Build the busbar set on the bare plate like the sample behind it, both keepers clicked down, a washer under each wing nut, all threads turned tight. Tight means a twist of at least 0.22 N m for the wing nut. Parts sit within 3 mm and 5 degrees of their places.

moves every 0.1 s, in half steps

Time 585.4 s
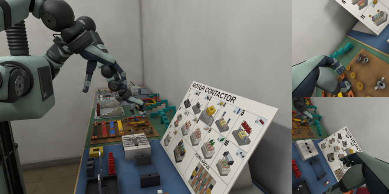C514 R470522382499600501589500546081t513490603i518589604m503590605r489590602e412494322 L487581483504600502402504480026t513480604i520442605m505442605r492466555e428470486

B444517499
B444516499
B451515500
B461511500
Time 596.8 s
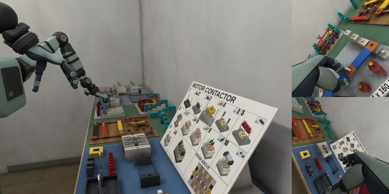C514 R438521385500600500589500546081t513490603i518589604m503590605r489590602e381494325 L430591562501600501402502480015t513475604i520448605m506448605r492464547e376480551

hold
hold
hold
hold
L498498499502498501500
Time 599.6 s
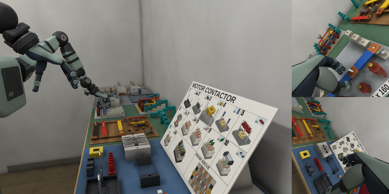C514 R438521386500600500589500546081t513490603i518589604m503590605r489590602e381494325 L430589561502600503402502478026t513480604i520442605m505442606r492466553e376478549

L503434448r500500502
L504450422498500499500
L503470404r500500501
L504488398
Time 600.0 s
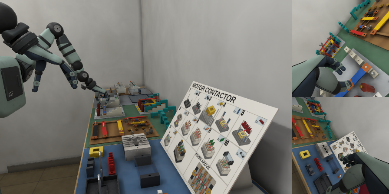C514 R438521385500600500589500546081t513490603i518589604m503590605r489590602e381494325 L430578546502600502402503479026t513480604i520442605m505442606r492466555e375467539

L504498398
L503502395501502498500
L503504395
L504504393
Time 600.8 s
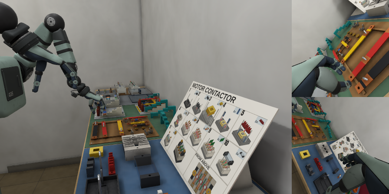C514 R438522385500600500589500546081t513490603i518589604m503590605r489590602e381494325 L433579503503600503402504480026t513480604i520442605m505442606r492466555e393464499

L499510404e509516416
L498516420e516524457
L500522440e527530484
L500526462e532534498
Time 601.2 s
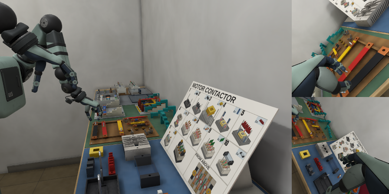C514 R438521385500600500589500546081t513490603i518589604m503590605r489590602e381493325 L433583485504600503402504480026t513480604i520442605m505442606r492466555e396468487

L499526479e530534507
L497516492e518522509
hold
hold
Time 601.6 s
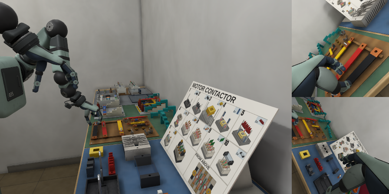C514 R438522385500600500589500546081t513490603i518589604m503590605r489590602e381494325 L433586482504600503402504480026t513480604i520442605m505442606r492466555e400473488

hold
L499500502
hold
L498510504e510512507
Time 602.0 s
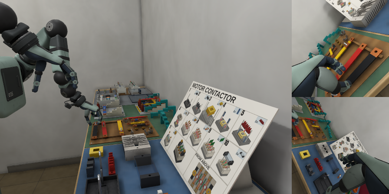C514 R438521385500600500589500546081t513490603i518589604m503590605r489590602e381494325 L433586482504600503402504480026t513480604i520442605m505442606r492466555e400473488

L498526508501502498500e526532519
L498536508e533544520
L499536506
L498526504
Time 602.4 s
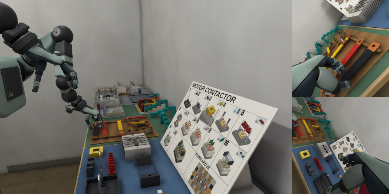C514 R438522385500600500589500546081t513490603i518589604m503590605r489590602e381494325 L434593483504600503402505481026t513480604i520442605m505442606r492466555e405480491

hold
L496500500
hold
hold
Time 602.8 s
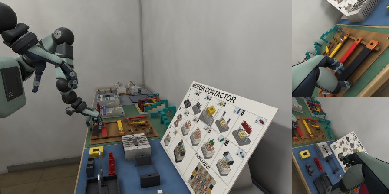C514 R438521385500600500589500546081t513490603i518589604m503590605r489590602e381494325 L433594483505600503402505481026t513480604i520442605m505442606r492466555e406481490

hold
hold
L498500504
hold
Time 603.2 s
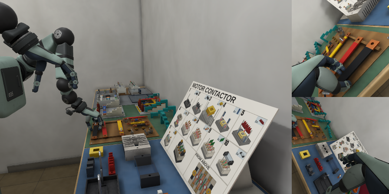C514 R438522385500600500589500546081t513490603i518589604m503590605r489590602e381494325 L434594483505600503402505481026t513480604i520442605m505442606r492466555e406481491

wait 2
Lt500497500i500503500m500504500
Lt500495500i500505500m500506500
hold
Lt500496500i500505500m500506500
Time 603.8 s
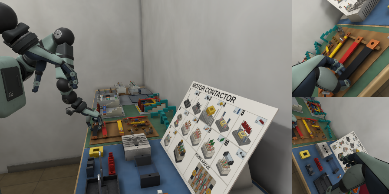C514 R438522385500600500589500546081t513490603i518589604m503590605r489590602e381494325 L434594483505600503402505481018t513477604i520446605m505446606r492466555e406482491

Lt500501500m500501499
Lt501492498i499504499m500505498r500500499
Lt502482494i498507497m500508496r500500497
Lt502475491i498510496m499511495
L497486505
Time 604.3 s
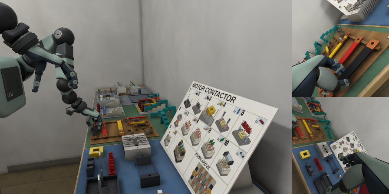C514 R438522385500600500589500546081t513490603i518589604m503590605r489590602e381494325 L433594483505600503402505481015t513475604i520448605m505448605r492466553e406482491

L498462510i498511496m499512494r500500498
L499448530m500512495r500500498
L500444564r500500498
L502458594498500499500m500511495r500500498
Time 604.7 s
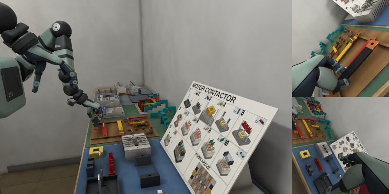C514 R438522385500600501589500546081t513490603i518589604m503590605r489590602e381494325 L434584493505600503402505481015t513475604i519448605m505448605r492466551e400473500

L501474609
L501488615r500500498
L502492616
L501492614501500498500e429518621
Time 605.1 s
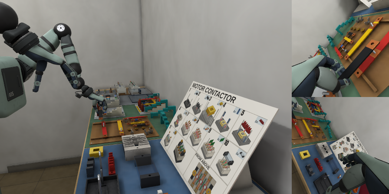C514 R438521385500600500589500546081t513490603i518589604m503590605r489590602e381494325 L435582516505600502402505481015t513475604i519448605m506448605r492466549e389471530

L500492613r500499499e424520604
L500494613e427522585
L501494614e433522566
L502492612500498500500e443520550
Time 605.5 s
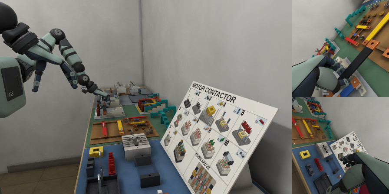C514 R438521385500600500589500546081t513490603i518589604m503590605r489590602e381494325 L436581540505600502402505480015t513475604i519448605m506448605r492465548e373475549

L502492612r499499499
L500496602
L499502586503500499500
L499510564
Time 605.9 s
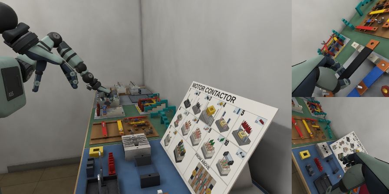C514 R438521386500600500589500546081t513490603i518589604m503590605r489590602e381494325 L436582561505600502402505479015t513475604i519448605m506448605r491464547e365479556

L498518541
L499518521
hold
L498500499
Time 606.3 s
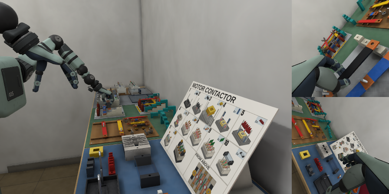C514 R438521386500600500589500546081t513490603i518589604m503590605r489590602e381494325 L436585565505600502402505479015t513475604i519448605m506448605r491464547e365483558

hold
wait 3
L499496497
hold
L497496496
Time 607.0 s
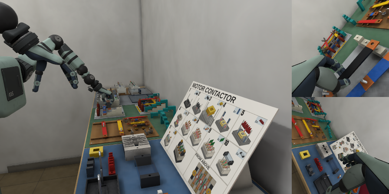C514 R438521386500600500589500546081t513490603i518589604m503590605r489590602e381494325 L437585564505600502402505479015t513475604i519448605m506448605r491464547e365483558

hold
hold
L500504500499502502500
L500512500497504501500
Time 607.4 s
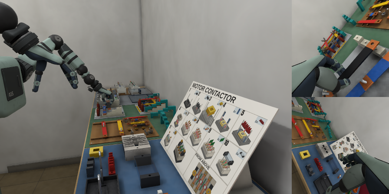C514 R438521385500600500589500546081t513490603i518589604m503590605r489590602e381494325 L436585564505600502402505480015t513475604i519448605m506448605r491464547e366483558

L500514500497502501500
L500510500499502502500
hold
hold
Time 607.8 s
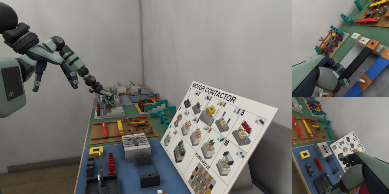C514 R438521386500600500589500546081t513490603i518589604m503590605r489590602e381494325 L437588564503600501402504481015t513475604i519448605m506448605r491464547e367485558

L498498499
L498498499
hold
L498498499498500499500
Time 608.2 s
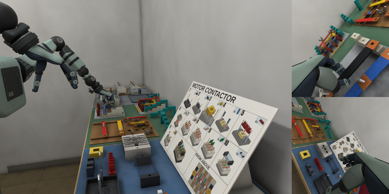C514 R438521386500600500589500546081t513490603i518589604m503590605r489590602e381494325 L437588564503600501402504481015t513475604i519448605m506448605r491464547e367485558

Li500510497
L498500499
L498502499
L498504499
